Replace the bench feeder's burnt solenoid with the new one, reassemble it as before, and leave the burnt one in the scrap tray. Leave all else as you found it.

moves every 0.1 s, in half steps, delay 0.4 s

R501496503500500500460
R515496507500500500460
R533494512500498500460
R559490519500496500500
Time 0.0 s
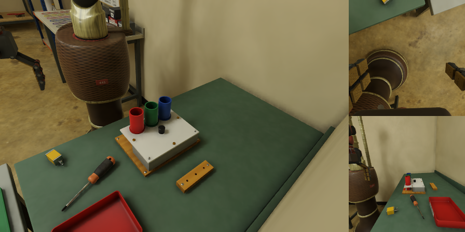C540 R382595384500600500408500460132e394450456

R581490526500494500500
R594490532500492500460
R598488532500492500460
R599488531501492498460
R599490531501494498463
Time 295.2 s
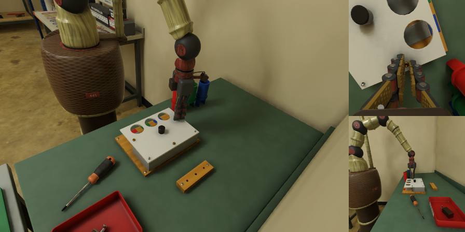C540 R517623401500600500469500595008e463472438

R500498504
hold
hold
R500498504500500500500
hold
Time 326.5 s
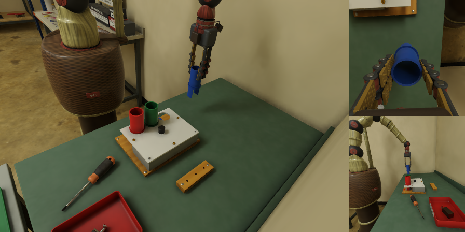C540 R532590431500600501435500576047e456455460

R430490431
R438494438
R453506455
R469520470
R484532487
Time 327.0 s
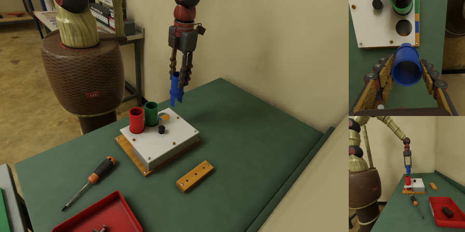C540 R512588411501600501435500576047e445451453

R495532497
R496518502500500500500
hold
hold
R497496501
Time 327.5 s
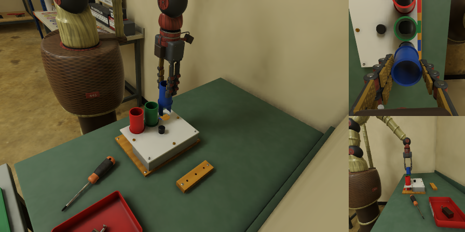C540 R503594402500600500435499576047e442452448

hold
R497500501
R497504501
R497510501
R497510501
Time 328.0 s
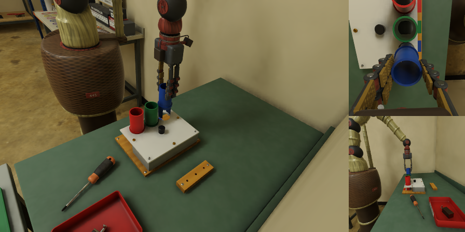C540 R503595402500600501435499576047e443453447

R497512501
R497514501
R496520502
R496524502
R496528502
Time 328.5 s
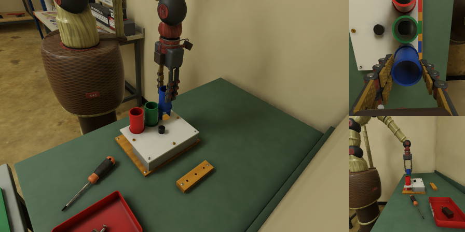C540 R503598402500600501435499576047e444454446

R497528501
R497524501
R497516501
R497506501
R496500502
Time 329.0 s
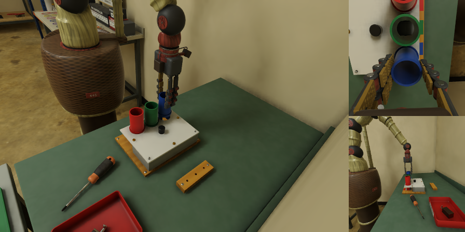C540 R503606402500600501435499576047e448457444

hold
hold
hold
R497498501
R497502501
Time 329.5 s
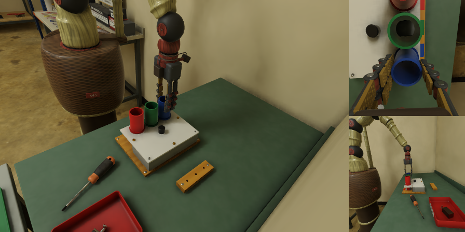C540 R503610402500600501435499576047e450460442

R497506501
R497510501
R496514502
R496520502
hold
R497518501
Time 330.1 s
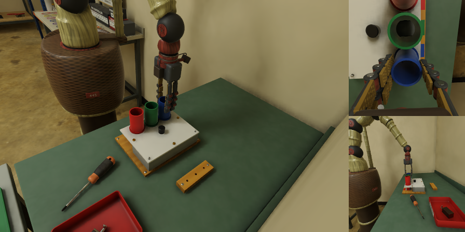C540 R503610402500600501435499576047e450460442

R497512501
R497502501
R497496501
R497492501
R497490501
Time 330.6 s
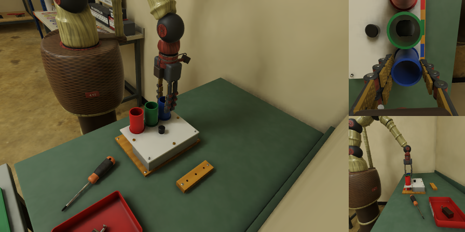C540 R503610402500600500435499576047e451461441

hold
hold
R496494502
hold
hold
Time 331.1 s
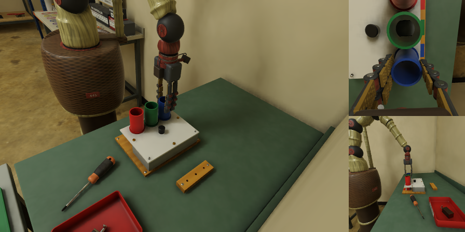C540 R503610402500600500435499576047e450460442

hold
R497496501
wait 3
R497494501500500500520
R497492501
R497490501
hold
R497496501
hold
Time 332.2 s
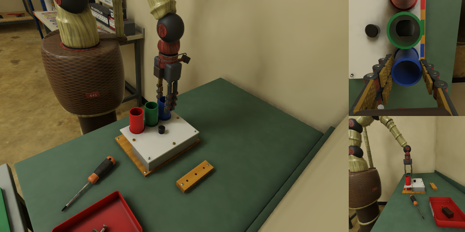C540 R503610402500600500435499576047e450460442

hold
hold
hold
R496476502
R496452502
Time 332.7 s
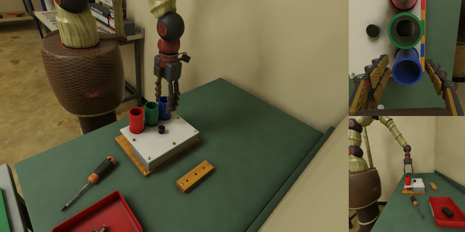C540 R503610402500600500435499576067e450460442

R497428501
R493414503
R484416511
R469430523
R454448534
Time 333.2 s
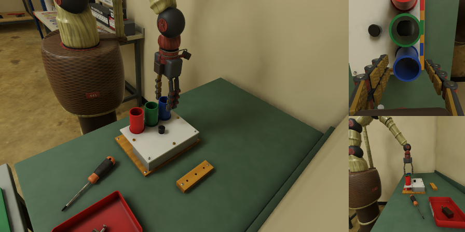C540 R503605402500600500435500576067e447457444

R442460541
R447472537
R464482527
R482490512
hold
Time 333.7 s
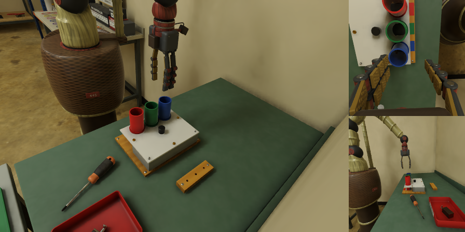C540 R497586406500600500435500576067e434447454

hold
hold
hold
hold
hold
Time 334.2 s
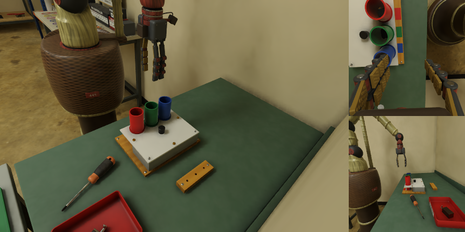C540 R489582412500600500435500576067e427443459

hold
hold
hold
R496498502
hold
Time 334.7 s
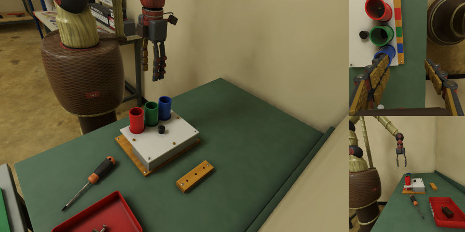C540 R489582412500600500435499576067e427443459

hold
hold
hold
hold
hold
